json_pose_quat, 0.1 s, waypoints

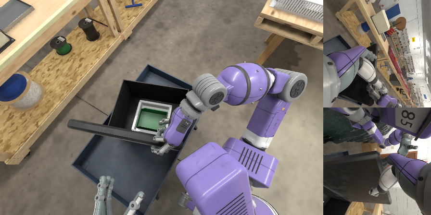R 394 -93 1234, 62 27 -73, -34 94 6, 71, tips 15 4 124, 23 91 125, 6 91 125, -10 40 66. L 384 76 1357, 28 -96 1, -87 -25 43, 96, tips 15 12 123, 21 -106 124, 4 -106 125, -13 -107 122. Camera 303 -18 1762, 24 -29 -93, -85 -52 -6
{"right": {"position": [0.394, -0.093, 1.234], "rotation": [0.355, -0.152, 0.918, 0.089], "gripper": 0.071, "thumb": [0.015, 0.004, 0.124], "index": [0.023, 0.091, 0.125], "middle": [0.006, 0.091, 0.125], "ring": [-0.010, 0.040, 0.066]}, "left": {"position": [0.384, 0.076, 1.357], "rotation": [0.542, 0.643, -0.288, 0.457], "gripper": 0.096, "thumb": [0.015, 0.012, 0.123], "index": [0.021, -0.106, 0.124], "middle": [0.004, -0.106, 0.125], "ring": [-0.013, -0.107, 0.122]}}

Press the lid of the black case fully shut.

{"right": {"position": [0.422, -0.171, 1.233], "rotation": [0.347, -0.143, 0.920, 0.113], "gripper": 0.070, "index": [0.023, 0.089, 0.125], "middle": [0.006, 0.089, 0.125], "ring": [-0.010, 0.041, 0.066]}, "left": {"position": [0.385, 0.075, 1.357], "rotation": [0.542, 0.644, -0.288, 0.456]}}
